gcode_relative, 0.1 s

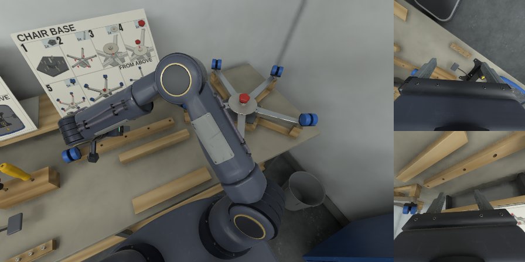R 526 76 949, 53 -26 -80, 43 90 -1, 72. L 228 425 1083, 0 0 -100, -48 88 0, 110. Base. Camera 37 -29 1508, 51 -25 -82, -43 -90 0

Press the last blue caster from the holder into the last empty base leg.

T1 G91 G1 X-2.5 Y29.7 Z-3.3 A-0.1 B-0.1 C3.7 S72.4
